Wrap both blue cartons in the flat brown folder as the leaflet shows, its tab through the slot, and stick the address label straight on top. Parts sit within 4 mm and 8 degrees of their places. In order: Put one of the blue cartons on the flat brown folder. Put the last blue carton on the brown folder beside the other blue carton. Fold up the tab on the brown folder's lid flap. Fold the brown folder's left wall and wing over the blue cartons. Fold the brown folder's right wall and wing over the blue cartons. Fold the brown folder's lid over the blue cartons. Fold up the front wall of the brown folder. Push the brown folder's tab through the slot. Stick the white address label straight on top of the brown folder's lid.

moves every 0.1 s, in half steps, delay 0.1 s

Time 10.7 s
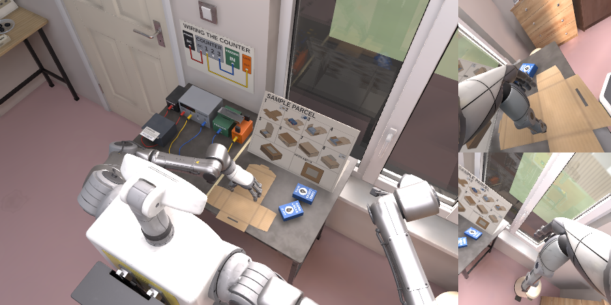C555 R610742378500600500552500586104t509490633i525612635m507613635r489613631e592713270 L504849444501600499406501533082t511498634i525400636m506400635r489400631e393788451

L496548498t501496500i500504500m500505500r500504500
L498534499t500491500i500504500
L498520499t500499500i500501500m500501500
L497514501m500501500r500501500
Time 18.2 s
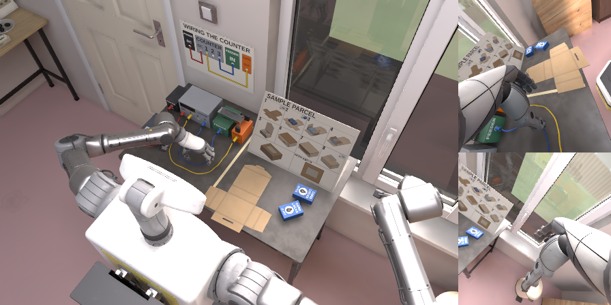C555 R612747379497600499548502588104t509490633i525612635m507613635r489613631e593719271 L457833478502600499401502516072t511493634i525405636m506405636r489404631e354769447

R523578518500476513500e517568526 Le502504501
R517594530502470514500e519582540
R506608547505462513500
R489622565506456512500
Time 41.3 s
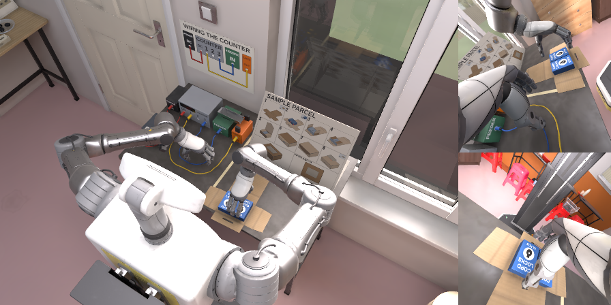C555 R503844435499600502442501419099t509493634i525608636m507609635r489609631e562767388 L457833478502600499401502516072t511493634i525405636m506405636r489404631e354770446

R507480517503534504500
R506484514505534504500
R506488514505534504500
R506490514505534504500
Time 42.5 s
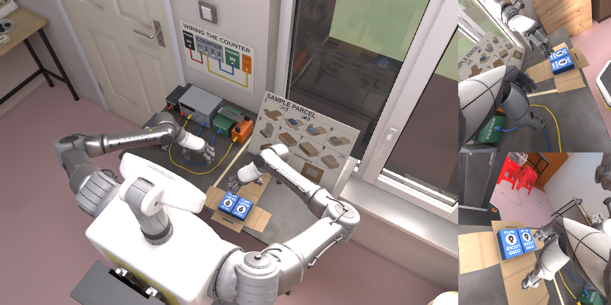C555 R508837448498599513401501484099t509493634i525608636m507609635r489609631e575769374 L457833478502600499401502516072t511493634i525405636m506405636r489404631e354769446

R506490514506534505500
R506490514507534503500
R505490513505534503500
R504492511504524502500
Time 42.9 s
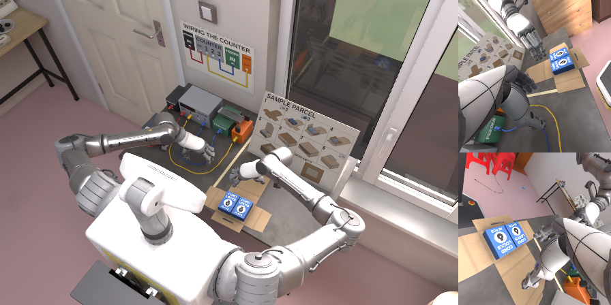C555 R509835451500599517401498510099t509493634i525608636m507609635r489609631e577771369 L457833478502600499401502516072t511493634i525405636m506405636r489404631e354769446

R502496505504510502500
R501498498502502501500
R500498496
hold
B499503496
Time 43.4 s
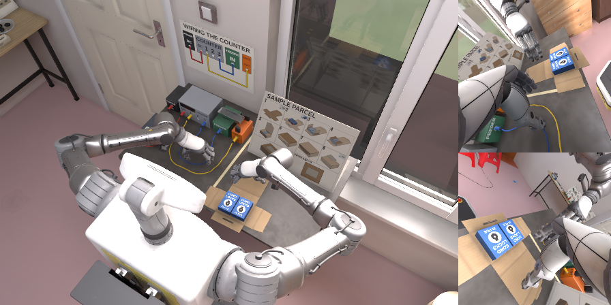C555 R509835452500598518401497515099t509493634i525608636m507609635r489609631e578772368 L457833478502600499401502516072t511493634i525405636m506405636r489404631e354769446

B498513485
B496527470
B494540456
B493549446
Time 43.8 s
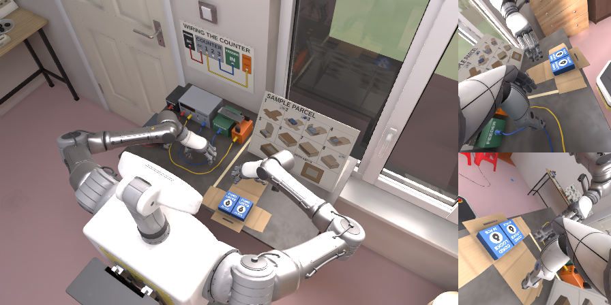C555 R510835451501598518402497521099t509493634i525608636m507609635r489609631e570772361 L460832479501600500402501522072t511493634i525405636m506405636r489404631e354769458

B492554440
B492556438
B493554440
B494547447
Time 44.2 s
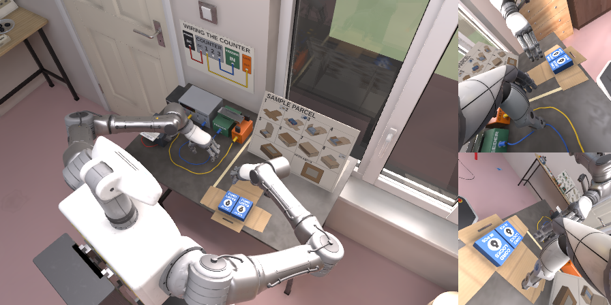C555 R508835448504598517408497539099t509493634i525608636m507609635r489609631e552772348 L464833486502600499408502540072t511493634i525405636m506405636r489404631e357770484

B495536459
B496524473
B498510488
hold
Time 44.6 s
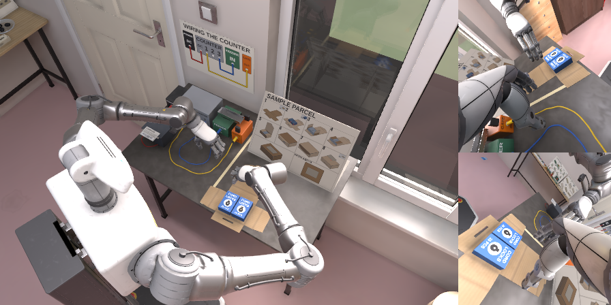C555 R508835447506598516413497549099t509493634i525608636m507609635r489609631e542772343 L468833489501600499413502549072t511493634i525405636m506405636r489404631e361770496

hold
hold
hold
hold
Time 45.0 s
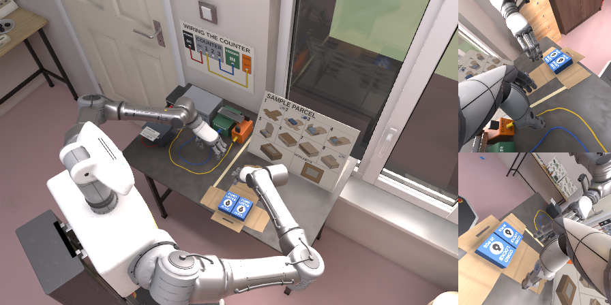C555 R508835446506598517413497549099t509493634i525608636m507609635r489609631e543772343 L468833488501600499413502549072t511493634i525405636m506405636r489404631e361769495

hold
hold
hold
R499498497 Lt500501500i500498500m500501499
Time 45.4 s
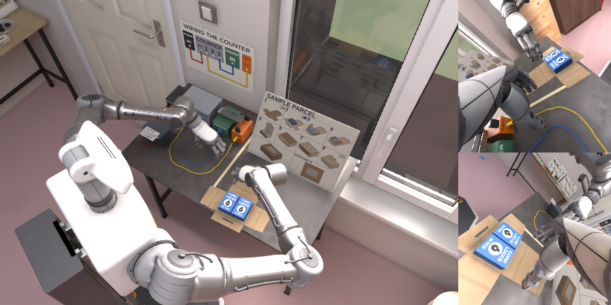C555 R508835446506598517413497549099t509493634i525608636m507609635r489609631e543772343 L468833489501600499413502549072t511493634i525405636m506405636r489404631e361769495

Lt499504500i498494500m499513496r500508499
Lt498510500i495489500m499537478r499527490
Lt498514499i493487499m500543459r499547467
Lt498512499i494489499m501531456r500540450
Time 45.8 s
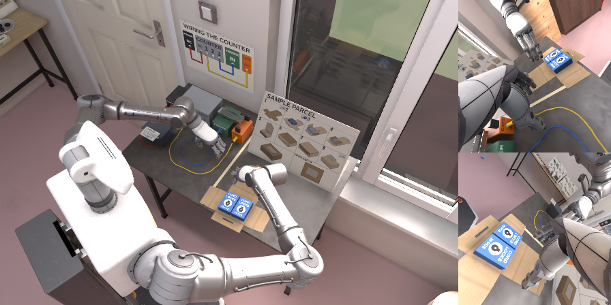C555 R508835447506598516413497549099t509493634i525608636m507609635r489609631e543772343 L468833489501600499413502549070t510501634i521396636m505433622r488424625e361769495

Lt499507499r501522454
hold
Lm500500494r501501490
Lm500499495
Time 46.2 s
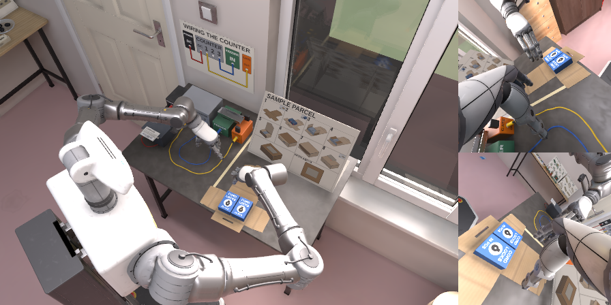C555 R508835447506598517413497549099t509493634i525608636m507609635r489609631e543772343 L468833489501600499413502549073t509510633i517389635m506454585r489457573e361769495

Ri499501499m500499500
Ri497502499m499484499r499492500
Rt500498500i495503499m498455482r499461493
Rt500497499i493503499m500444457r500440469
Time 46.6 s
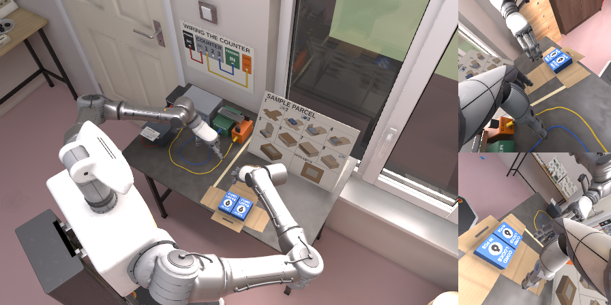C555 R508835447506598516413497549094t509493634i523610635m506598635r488603631e543772343 L468833489501600499413502549073t509510633i516389635m506453580r489457571e361769495

Ri494502499m501461451r500449449
Rm502485465r502475451
Rt500499500
Rr501499490
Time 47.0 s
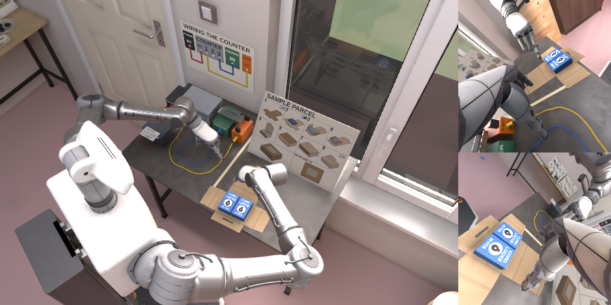C555 R508835447506598517413497549073t509490633i516612634m507548583r489543578e543772343 L468833489501600499413502549073t509510633i517389635m506453580r489457571e361769495

Rr501500496
hold
hold
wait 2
R481514517t501505501i500493502 L540498495499506497500t501496501i500503501
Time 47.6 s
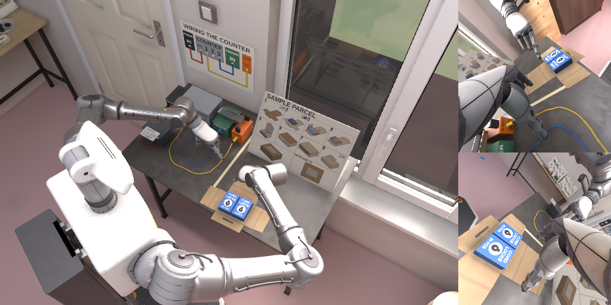C555 R508835447506598516413497549074t509490633i516612634m507548581r490543571e543772343 L468833489501600499413502549073t509510633i516389635m506453580r489457571e361769495

R464532534t501508501i500489502 L584498491497512496500t501492501i500506501
R475556524t502511501i500487501 L599498492497516496500t502490501i500509501
R493574505t502510500i500489500 L600498490497516496500t502490500i500510500
R499580497501498498500t502510499i500493499 L596496489499514497500t502491500i500510499
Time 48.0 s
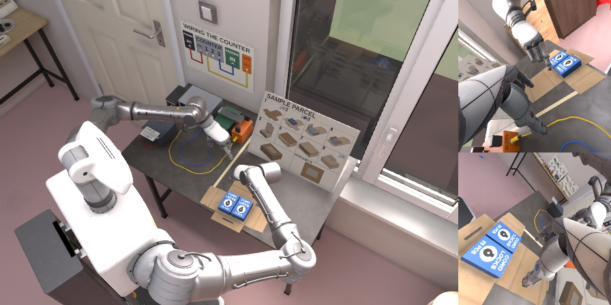C555 R503844452506599516413497549057t510500634i516599636m507548581r490543571e536778349 L485833488503600496418505557059t510501634i517398636m506453580r489457571e381774497

R498576495t500504500i500497500m500500499 L596494489500514496500t502491497i500510496
R497552496t500499500i500501500 L596496490498514495500t502491494i499509493
R499528497t500501499i500499499 L596498490498514495500t503490490i500509490
R499518497 L596504490498516495500t502490491i500509492
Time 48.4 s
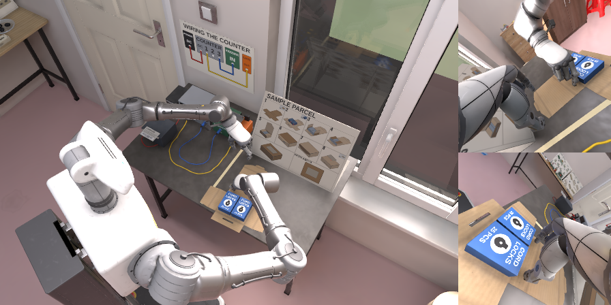C555 R503859452506598516412498548050t511505634i516595636m507548580r490543571e532783351 L507833486505600493425508566040t513488630i516412630m506453580r489457571e405776494

R500516496t501504499 L589518490498516495500t502492495i500502498
R500516496 L566548492498516495500t500493500i501507499m500500499r500500499
Rt501505500 L539576497498516495500t499504502i500500498m500501500r500499500
R499516497 L515590501499510497500t500503499i500503498r500500501
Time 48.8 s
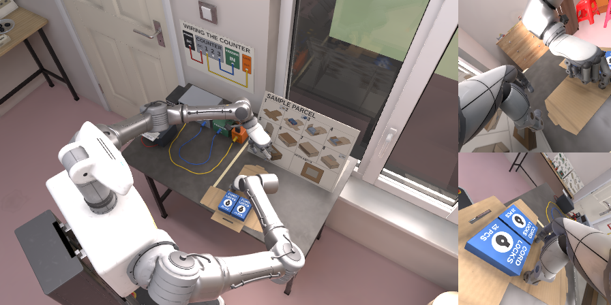C555 R503859452508598517412499548049t511506633i516595634m507548580r490543571e532783351 L524841484508599490435513575026t515478624i517420625m506453580r489457571e427777485

Rt501505500 L502588501501504498500t500501497i500501499r500500501
Ri500497501 L497554501t501496498
Rt501506500 L497516501t500498500
L497500501t501489498i502511497m500500498r500500498
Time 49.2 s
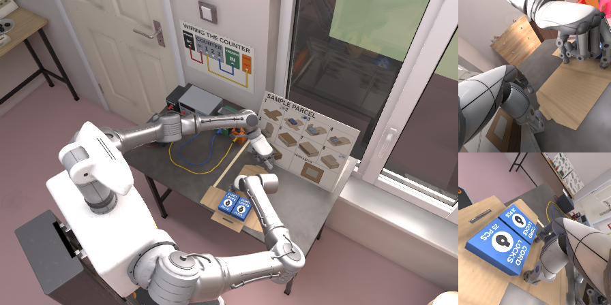C555 R503859452508598516412499548049t511506633i516595634m507548580r490543571e532783351 L526856484509599489438514577026t515480622i517421623m506454580r489456572e433780479

Rt501507500 Lt500501500i500500501m500499500r500500499
Ri500496500 Lt500500499i500498501
Lt500503500i499494501r500500501
Rt501508500 L499502502
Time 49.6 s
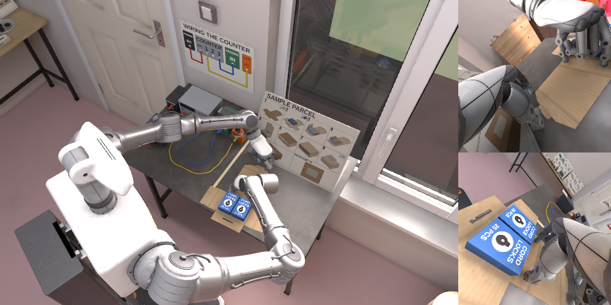C555 R503859452507598517412499548049t511506633i516595635m507548580r490543571e532783351 L525856484509599489438514577024t515477622i517423624m506453580r489456571e432780479

L504516506t500500501
Rt501509500 L509530509
Ri501495501 L505528503
Rt502510500 L501516498
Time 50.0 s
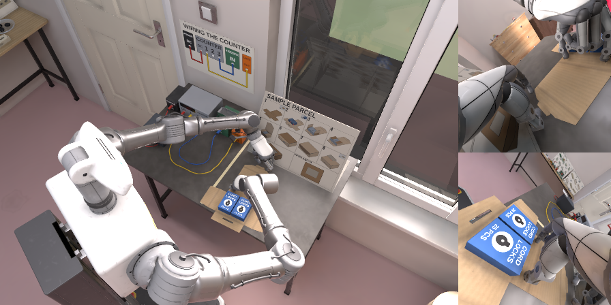C555 R503859452508598516412499548049t511506633i516595634m507548580r490543571e532783351 L527860485509599489438514577025t515477622i517421623m506453580r489456571e439779475

hold
Rt502510500 L496502498502500501500
Rt502511500i501494500 L495502493506500505500
L490504484511500510500
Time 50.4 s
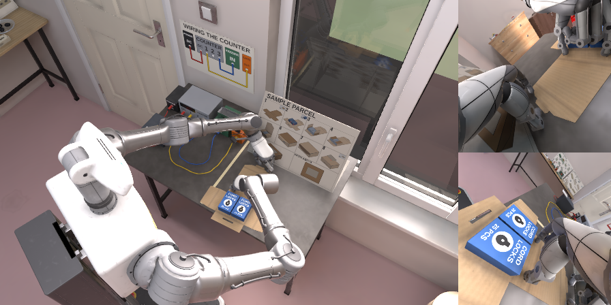C555 R503859452507598517412498548049t511506633i516595635m507548580r490543571e532784351 L527862485508599490438512577024t515477622i517421623m506453580r489456571e439779475

L491502482510500507500
Rt502512500i500493500 L492502485506500505500
L492502489507500508500
Ri499493500 L494500490510500511500t501492498i501505499m500500499r500500499e505492504
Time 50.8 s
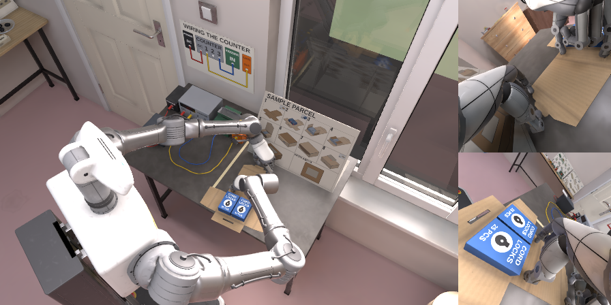C555 R503859452507598516412498548048t511506633i517594634m507548580r490543571e532784351 L526862483503600498438503578028t514481623i517422623m506453580r489456571e436780477

Rt502512500 L495498491507498508500t502484496i502512497m500500496r500500497e503492504
Rt502513500 L495496491503498504500t502476494i503518494
L494496488t502477494m500500497r500500497
R499516497501500503500i500495501 L495498482t501498499i498488504m500500502r500500502
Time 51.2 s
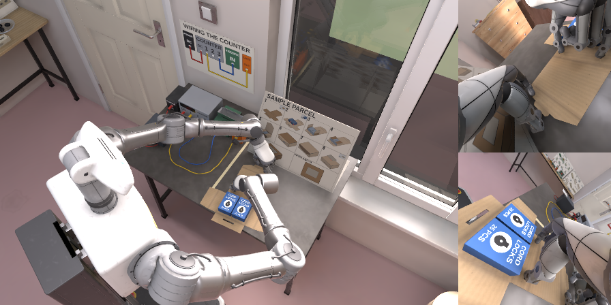C555 R503859452507598516412499548046t512507633i516592634m507548580r490543571e532783351 L525861484498600503438496578016t515477623i520436618m506453576r489456569e436779478

Ri500497501 L493498481496498498500i497481507r500500503
L492498479495498497500i496478507
R499518497 L491500482495498497500i497482505m500500502
Ri500497500 L492504485493498497500i498488503
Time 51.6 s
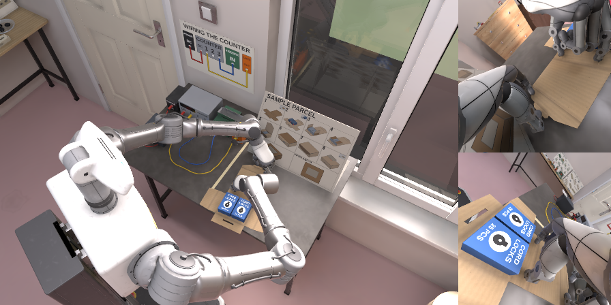C555 R503859451507598517412498548044t512509633i516592635m507548580r490543571e532783351 L524860481500600501438500579030t514482623i517421623m506453579r489456571e433780479

Ri500498500 L492508489490498493500t501493499
Rt501510500 L493508492485498489500t501492499i499498501
L495508493488498492500i500502500
Rt501509500i500499500 L496506494493498497500t502491498i501507498
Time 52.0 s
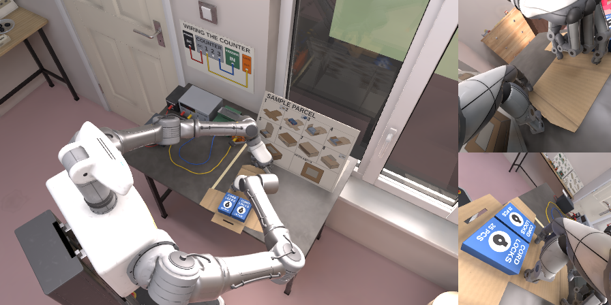C555 R503859452507598516412499548044t512509633i516592635m507548580r490543571e532783351 L523861480507600493439510578032t514481622i515412626m506453580r489456571e431782478

L497504492i501508498
Lt501491499i501508498
L499492493498498499500
Ri500500501 L500478496t502490499i501505499
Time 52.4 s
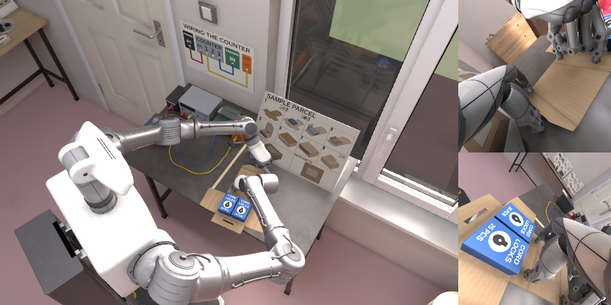C555 R503859452507598516412499548044t512509633i516592635m507548580r490543571e532783351 L523861480507599491439512578027t515480622i517421623m506453580r489456571e431782478

Rt501508501 L501470498496498498500t502491499i500501500
L502470501i500499500
Ri500501500 L503482499t501493500
Lt501495500i500498501
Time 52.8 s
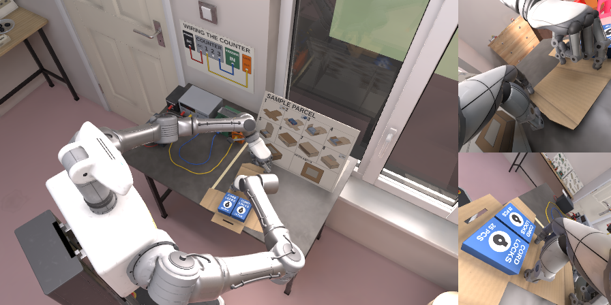C555 R503859452507598517412498548044t512509633i516592635m507548580r490543571e532783351 L524856481508599490438513577021t516475622i517423623m506453580r489456571e429781480

Rt501507500i501502499 L502498496
Lt500497500
Rt501506500i501502500 Li499499500
Lt500498500
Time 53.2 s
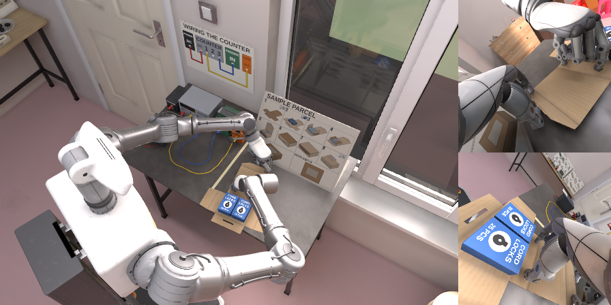C555 R503859452508598516413499548044t512510633i516593634m507548580r490543571e532783351 L524856481508599489438514577021t516474622i517421624m506453580r489456571e429781480

hold
Rt501505500 Lt500499499i500501500
Ri501502500 Lt500499499
Lt500499499
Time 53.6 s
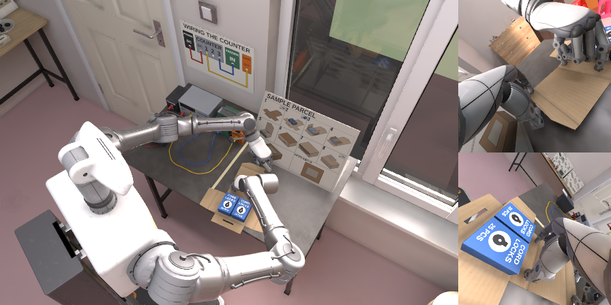C555 R503859452508598516413499548044t512509633i516593634m507548580r490543571e532783351 L524856481508599489438513577022t515475622i517421624m506453580r489456571e429781480

Ri500503501 Lt500499500
Rt501504501 Lt500499500
L498500499t500499500
Ri500504500 L499500506500498500500
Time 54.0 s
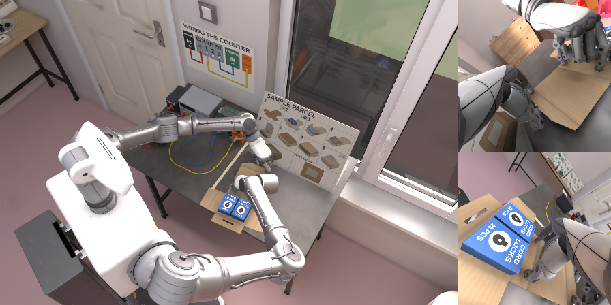C555 R503859452507598517412498548044t512509633i516592635m507548580r490543571e532784351 L524856481508599489438514577023t515476622i517422624m506453580r489456571e429781480

Rt500503501 L499500515500496500500t500499500
L499500520500494500500
L499502520500494500500t500500499
Ri500504499 Lt500501500
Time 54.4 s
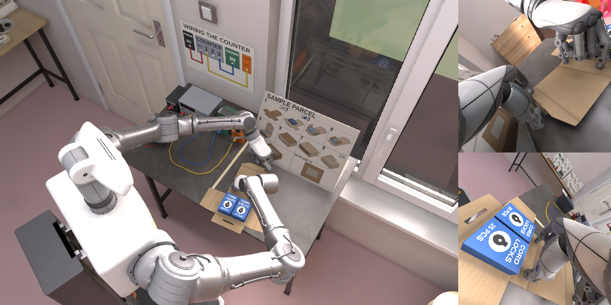C555 R503859452508598516412499548045t512509633i516594635m507548580r490543571e532783351 L524856484509599489436514575022t515476622i517422624m506453580r489456571e430780480

L501500503
Rt500502500
Lt500501500
hold
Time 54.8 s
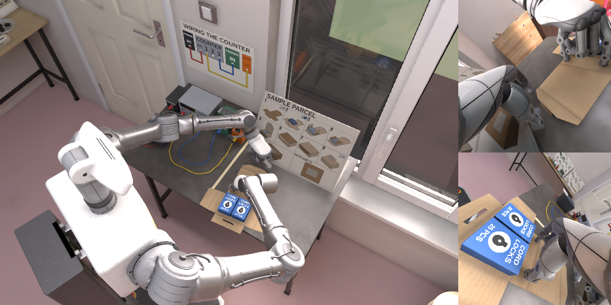C555 R503859452508598516412499548047t512509633i516596634m507548580r490543571e532783352 L524856485509599490435514575024t515477622i517422624m506453580r489456571e430780480

Ri501500500
Ri501500501
Rt500502501
Ri501499501
hold
Rt500502500
Ri500499500
L501500498
Ri501498500
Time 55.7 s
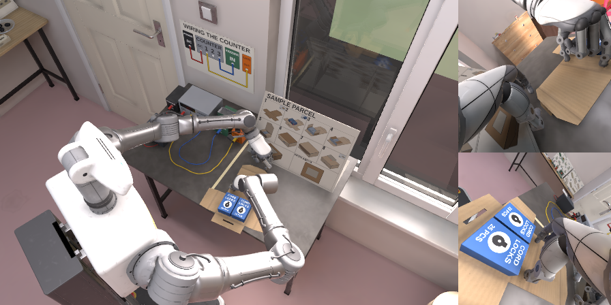C555 R503859452508598516412499548047t512508633i516595635m507548580r490543571e531784351 L524856485509599490435514575024t515477622i517422624m506453580r489456571e430780480

hold
hold
L499506506505490504500
Ri501497501 L500514513509482509500
